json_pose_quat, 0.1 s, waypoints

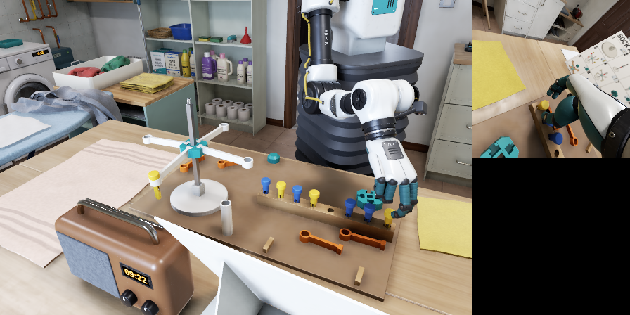R 533 -291 99, 0 0 -100, 99 -13 0, 38, tips 14 20 124, 23 73 125, 6 73 125, -10 41 65, -22 39 60. Base. Camera 996 -769 553, -83 26 -49, 32 95 -4
{"arm": {"position": [0.533, -0.291, 0.099], "rotation": [0.002, -0.752, -0.660, 0.001], "gripper": 0.038, "thumb": [0.014, 0.020, 0.124], "index": [0.023, 0.073, 0.125], "middle": [0.006, 0.073, 0.125], "ring": [-0.010, 0.041, 0.065], "little": [-0.022, 0.039, 0.060]}, "base": [0.000, 0.000, 0.000]}

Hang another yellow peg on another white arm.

{"arm": {"position": [0.533, -0.290, 0.080], "rotation": [-0.002, -0.752, -0.659, -0.003], "ring": [-0.010, 0.040, 0.065]}, "base": [-0.001, -0.001, 0.000]}
